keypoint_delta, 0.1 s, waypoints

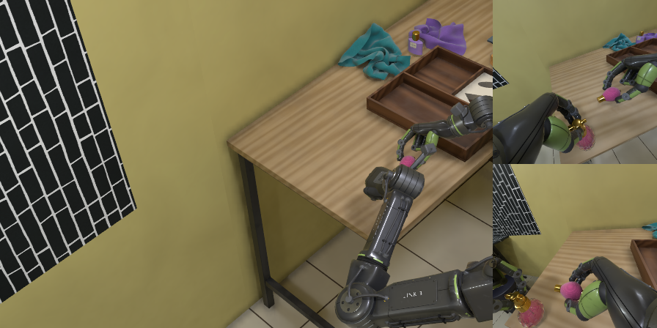R 259 1386 1403, -54 69 -49, -67 0 74, 30, tips 14 25 124, 24 69 125, 6 70 125, -10 43 56, -22 42 51. L 200 1379 1287, 27 93 25, 68 0 -74, 13, tips 17 -36 123, 23 -64 125, 5 -63 124, -10 -43 56, -22 -41 51. Base. Camera 1484, -8 69 72, 99 12 0

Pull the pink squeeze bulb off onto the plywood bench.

R480504553495507516515507494t503518495i499492498m499490497r500500500l501499501 L499500501492500507510500489t502474488i498515495m500514493r500500500l500500500 B501501500
